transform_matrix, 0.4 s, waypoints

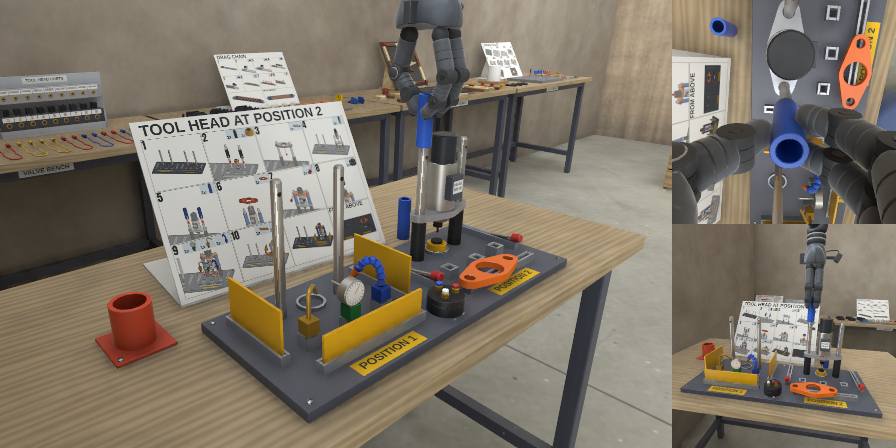R 839 -269 1091, -1 -1 -100, -98 -19 2, 14, tips 0 -19 176, 15 18 178, -15 18 178. Base. Camera 180 291 1213, 80 -48 -36, -51 -86 0
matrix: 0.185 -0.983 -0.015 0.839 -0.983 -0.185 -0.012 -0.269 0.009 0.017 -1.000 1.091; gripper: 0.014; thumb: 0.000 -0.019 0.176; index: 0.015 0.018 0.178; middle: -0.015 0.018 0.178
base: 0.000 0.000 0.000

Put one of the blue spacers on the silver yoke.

matrix: 0.185 -0.983 -0.013 0.839 -0.983 -0.185 -0.012 -0.270 0.009 0.015 -1.000 1.038; gripper: 0.000; thumb: 0.000 -0.011 0.173; index: 0.015 0.012 0.176; middle: -0.015 0.013 0.176
